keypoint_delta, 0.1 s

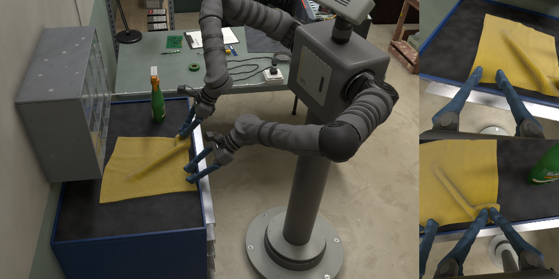R -95 956 1096, -49 87 -5, -11 0 99, 4. L -67 976 908, -75 64 -16, -20 0 98, 34. Camera 1116, 0 67 74, 100 0 0

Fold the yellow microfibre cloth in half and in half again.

R500500500501500496500500505 L500511499500498489496498511
